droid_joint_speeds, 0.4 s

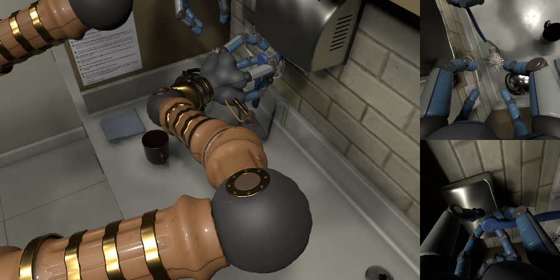R joints 26 107 -108 120 3 -81 -6, 812 28 380, 99 16 -1, -15 86 -49, 36, tips 0 -29 178, 26 -1 177, -1 27 177, -31 0 177. L joints -28 112 91 85 -84 -106 -34, 796 278 366, 23 -46 -86, -94 -34 -7, 86, tips 0 53 179, 53 0 179, 0 -53 179, -53 0 179. Torso joints 330. Camera 353 -551 885, 32 60 -73, 88 -47 -1

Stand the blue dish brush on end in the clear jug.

[-0.05, -0.05, -0.04, -0.07, -0.01, 0.02, -0.02, 0.89, 0.000, 0.005, -0.004, 0.002, -0.002, 0.001, -0.004, 0.002, 0.002, 0.000, 0.000, 0.000, 0.00, 0.00, 0.00, 0.00, 0.00, 0.00, 0.00, 0.56, 0.000, 0.000, 0.000, 0.000, 0.000, 0.000, 0.000, 0.000, 0.000, 0.000, 0.000, 0.000, 0.000]
